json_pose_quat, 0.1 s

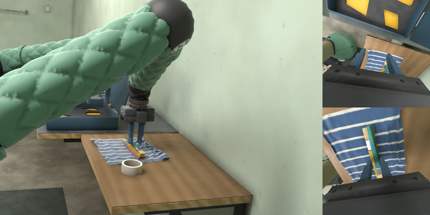R 683 289 43, 0 0 -100, 100 2 0, 24. L 590 469 141, 0 0 -100, 100 0 0, 59. Camera 215 -846 476, 43 87 -24, 90 -41 11
{"right": {"position": [0.683, 0.289, 0.043], "rotation": [0.001, 0.702, 0.713, 0.000], "gripper": 0.024}, "left": {"position": [0.590, 0.469, 0.141], "rotation": [0.002, -0.709, -0.705, 0.001], "gripper": 0.059}}

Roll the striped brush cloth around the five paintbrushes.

{"right": {"position": [0.687, 0.284, 0.055], "rotation": [0.001, 0.702, 0.713, 0.002], "gripper": 0.025}, "left": {"position": [0.594, 0.464, 0.139]}}
